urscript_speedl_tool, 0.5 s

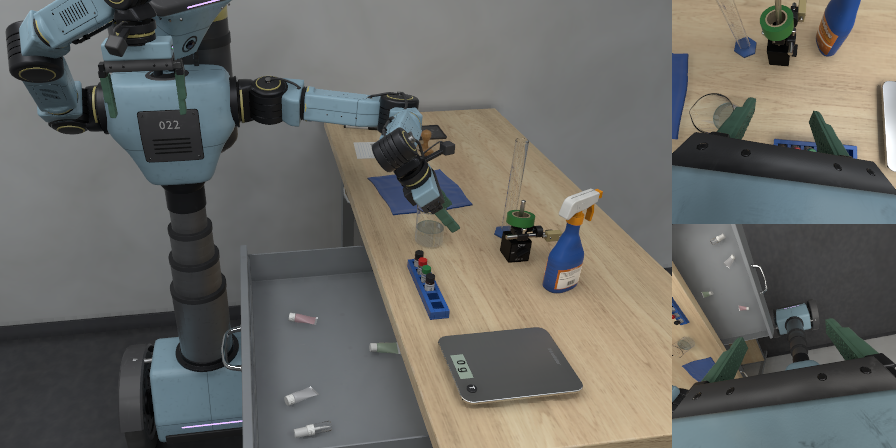R -336 379 1044, 0 100 0, -99 0 -14, 110. L 245 656 1148, 62 78 13, 5 12 -99, 76. Camera 951, 0 51 86, 100 0 0

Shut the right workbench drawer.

speedl(in_tool([0.000, 0.000, 0.000, 0.00, 0.00, 0.00]), a=5) # right
rq_move(0) # right
speedl(in_tool([-0.187, 0.061, -0.122, -0.05, 0.15, 0.54]), a=5) # left
rq_move(96) # left
